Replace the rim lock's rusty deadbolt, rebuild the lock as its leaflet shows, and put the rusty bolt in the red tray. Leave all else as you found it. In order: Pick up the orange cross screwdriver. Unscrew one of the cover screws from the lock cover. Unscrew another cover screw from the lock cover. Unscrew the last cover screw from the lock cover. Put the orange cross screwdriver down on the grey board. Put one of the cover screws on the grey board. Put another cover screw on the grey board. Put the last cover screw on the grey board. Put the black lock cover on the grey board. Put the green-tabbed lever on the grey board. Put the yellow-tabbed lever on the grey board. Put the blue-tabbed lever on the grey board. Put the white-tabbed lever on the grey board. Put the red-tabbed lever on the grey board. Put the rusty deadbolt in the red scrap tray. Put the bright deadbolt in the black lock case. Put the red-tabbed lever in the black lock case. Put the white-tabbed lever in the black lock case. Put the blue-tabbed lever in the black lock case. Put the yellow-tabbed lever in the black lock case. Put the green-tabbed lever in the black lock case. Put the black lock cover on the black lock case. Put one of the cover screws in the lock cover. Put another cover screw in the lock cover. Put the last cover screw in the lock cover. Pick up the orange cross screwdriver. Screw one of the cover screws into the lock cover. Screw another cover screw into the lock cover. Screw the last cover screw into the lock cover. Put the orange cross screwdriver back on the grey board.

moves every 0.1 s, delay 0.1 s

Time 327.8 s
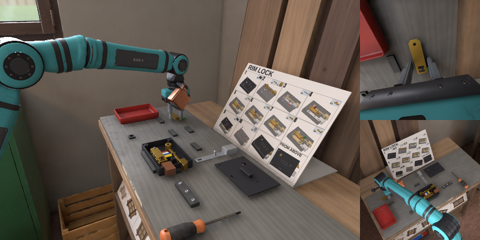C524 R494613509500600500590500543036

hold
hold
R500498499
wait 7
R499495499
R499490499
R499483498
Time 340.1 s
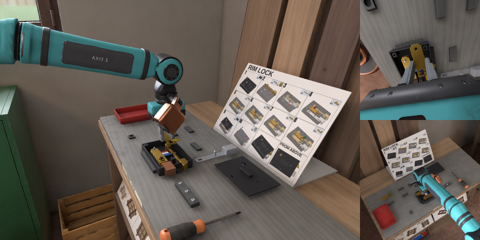C524 R489602443500600500590500543026

R524499546
R524499545
R523499546
R521500546
R519504543
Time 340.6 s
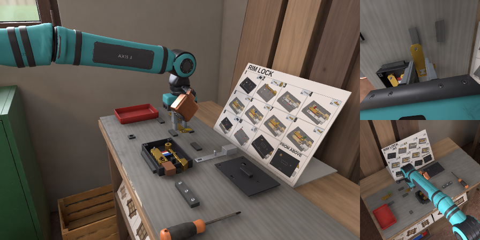C524 R500602464500600500590500543026

R517509538
R513515528
R509518519
R506516510
R503511505
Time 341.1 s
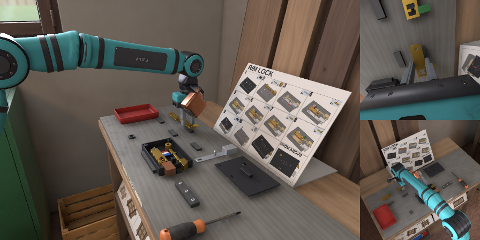C524 R507607479500600500590500543026

R501505502
hold
hold
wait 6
R500500499
R500501499
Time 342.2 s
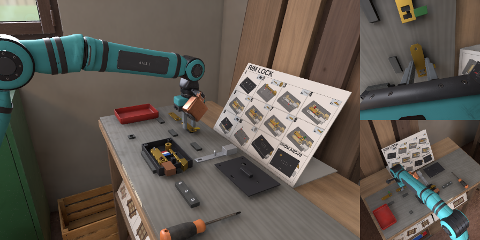C524 R508611481500600500590500543026

R501502499
R501503500
hold
R500501500
R500500499
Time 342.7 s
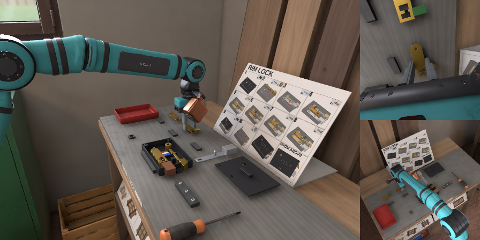C524 R508612481500600500590500543026

R500500499500500500514
R500500499500500500510
hold
hold
hold
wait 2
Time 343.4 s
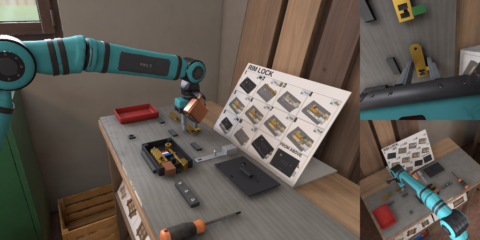C524 R508613481500600500590500543036

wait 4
R499495499
R499491500
R498484499
R496480496
R491480486
R486484475500500500503
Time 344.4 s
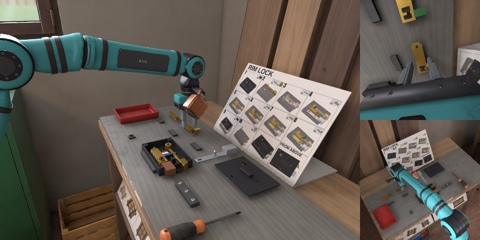C524 R508608480500600500590500543036

R480489465
R477493458500500500495
R476496455
R476497454
R475497455
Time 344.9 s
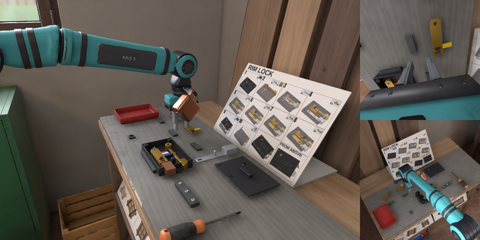C524 R499604464500600500590500543034

R474496456
R473495457
R472496457499500500503
R474497459
R476499461
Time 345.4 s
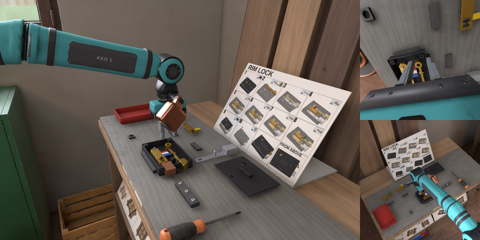C524 R488603445500600500590500543037

R481504468500500500496
R485508474
R489508482
R492506488
hold
